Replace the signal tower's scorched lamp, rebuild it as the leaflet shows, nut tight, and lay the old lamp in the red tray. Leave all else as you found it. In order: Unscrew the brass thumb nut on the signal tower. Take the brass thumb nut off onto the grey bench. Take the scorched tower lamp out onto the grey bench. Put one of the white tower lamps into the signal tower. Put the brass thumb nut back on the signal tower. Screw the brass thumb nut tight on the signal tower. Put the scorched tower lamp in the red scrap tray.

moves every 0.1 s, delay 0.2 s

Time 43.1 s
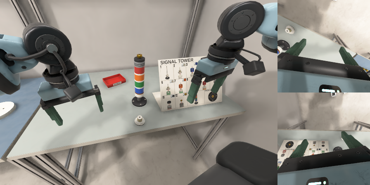C538 R556561323500600500411500455110e623506285 L455569308499600500411499455110e403522253 E473538

hold
R500497500 L500497500
R500490500e500489497 L500490500e500501501
R500482500501500500500e499478495 L501481500501500500500e501498502
R500475499e499472494 L500474500e503491501
R500474499e499472494 L500474499501500501500e504487499
R500477500500500501500e499474495 L500477499e504485499
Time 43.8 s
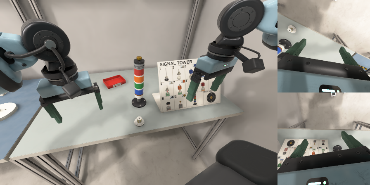C538 R555560324500600501411500455110e622506286 L454567310499600501411500455110e402526254 E473538

R501480500e500474495 L500479500e504484498
R501479500501500500500e499473495 L500478500e505482497
R500479500e498473496 L500479500e505481496
R500480499e498474497 L500481500e505482495
R500481500e497472496 L500482500e506482495
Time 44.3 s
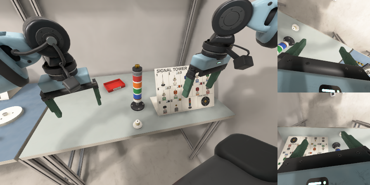C538 R553560329499600502411500455110e619504288 L452567315499600502411499455110e402531258 E473538

R500483501e496472497 L500484500e507484494
R500489501499500500500e495473499 L500490501499500500500e508487494
R499497501498500499500e495481502 L500498501499500499500e507494496
R499503501 L499505501499500499500
hold
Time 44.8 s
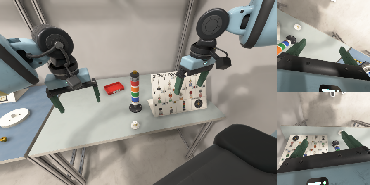C537 R549565337500600501411500455110e613503295 L447572323499600501411499455110e401535264 E473538

hold
hold
hold
hold
R502500502501501500500
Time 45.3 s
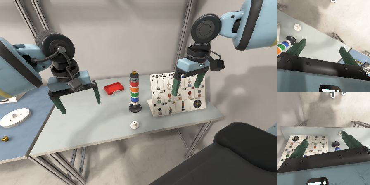C538 R548567338500600500411500455110e612502296 L447574324500600500411500455110e401536264 E473538

R504500504502502501500
R507501505502502501500
R510502506503503500500e506503495
R512503508504505500500e508503493
R514504510506505501500e510505492
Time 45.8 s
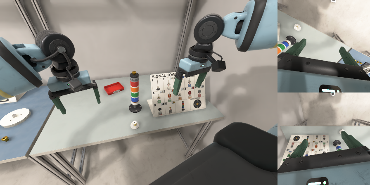C538 R550567340500600502409501458110e614503296 L447574324500600500411500455110e401536264 E473538

R516505511506505502500e512507491
R518506512506506502500 L501500500
R518508513507507502500
R519509513508507502500e513512491
R519510513508507502500e514513490
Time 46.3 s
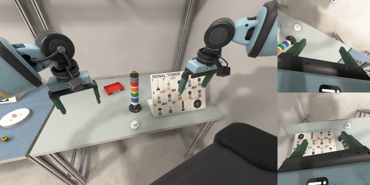C538 R559570346498599513405502468110e619506291 L447574324500600500411500455110e401536264 E473538

R518511513508507502500
R516514513508507503500
R513515513509506504500e514521493
R510516513509505504500e514524494
R506517513509504504500e513527496
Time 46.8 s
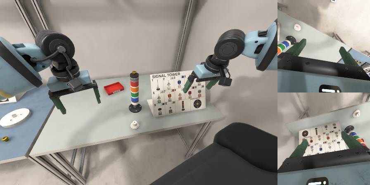C538 R568576353495596528402501480110e627515287 L447574324500600500411500455110e402536264 E473538

R501518512508503505500e510526498
R496517512509502506500e507525500
R490517511509500506500e506527502
R484516511509498506500e504528505
R478515510509498506500e501526508
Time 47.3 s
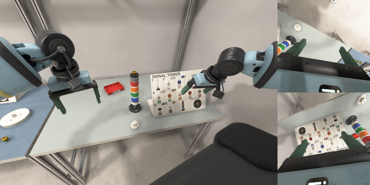C538 R569586359488589543401494485110e633529285 L447574324500600500411500455110e402536264 E473538

R473513509510497506500e500526509
R467510507510495507500e496524512
R463505506510493507500e495521514
R459506503510492507500
R456499502511491507500
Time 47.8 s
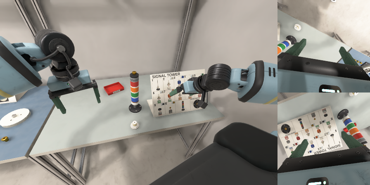C537 R555592364474578557404485477110e633543289 L447574324500600500411500455110e402535264 E473538

R454497498510489506500e488514519
R453495495510489506500e487508519
R448492492512487506500e484508521
R446494487511485506500e482507522
R452491486510486505500e485502519
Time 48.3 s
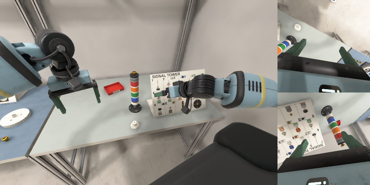C537 R532591364456563564411481458110e628551298 L447574324499600500411500455110e401536264 E473538

R459488485510487504500e485498517
R462489482509487504500e486498515
R464489481509487503500e485495515
R467491480508488502500e487494514
R472492481507489502500e487492512
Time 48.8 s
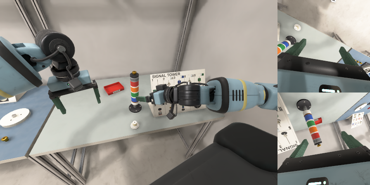C538 R508586355435547560427484433110e620553309 L447574324499600500411500455110e402536264 E473538

R476492481507489502500e489490510
R479494481507489501500e489490509
R481495482506490500500e491493508
R484495484505492500500e492492507
R487497486504493500500e493492506
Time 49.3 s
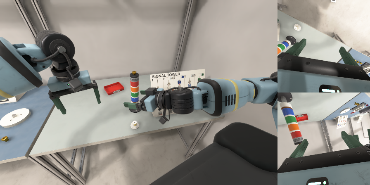C538 R494582345422538551443493418110e613548315 L447574324499600500411500455110e402536264 E473538

R491498488504494500500e495493504
R493499490503494500500e495493503
R494499492502496499500e496495503
R496499495501497499500e497496502
R498499497501498500500e499497501
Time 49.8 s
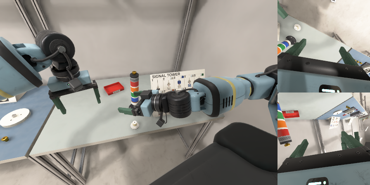C538 R488581338417534543454499411110e609544318 L447574324500600500411500455110e402536264 E473538

hold
hold
hold
hold
hold
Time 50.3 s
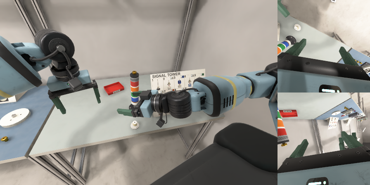C538 R487580337416534542455500411110e608543318 L447573324499600500411500455110e402536264 E473538

B502501495
B504504485
B508506474
R499500500 B511509464
B514511455
B517513446
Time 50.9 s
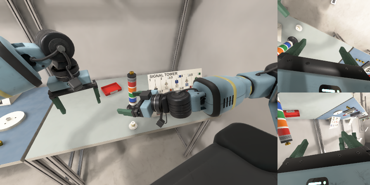C537 R487580337416534542455500411110e608543319 L447573324499600500411500455110e401536264 E473538

B519514439
B521516432
B523517427
B525518423
B525518421
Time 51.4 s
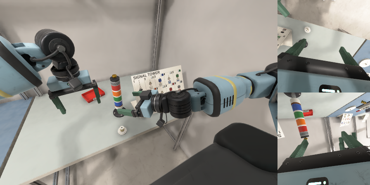C538 R487580337416534542455500411110e608543318 L447573324499600500411500455110e402536264 E473538

B525518420
B525518421
B525518422
B524517425
B522516430
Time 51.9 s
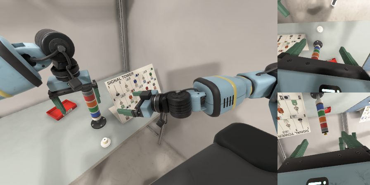C538 R487580337416534542455500411110e608543318 L447573324499600500411500455110e402536264 E473538

B520515435
B518514443
B515512451
B512510460
B509507470
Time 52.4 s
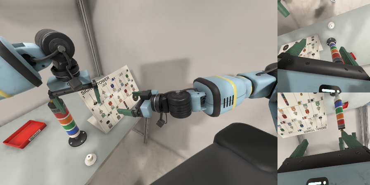C538 R487580337416534542455500411110e608543318 L447573324499600500411500455110e402536264 E473538

B506504480
B503502491
hold
hold
hold
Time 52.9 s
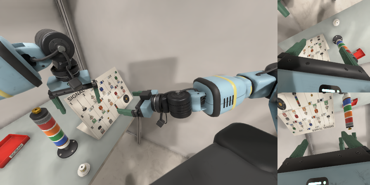C538 R487580337416534542455500411110e608543318 L447574324499600500411500455110e402536264 E473538

hold
hold
E505500
E525500
E556499
E590499
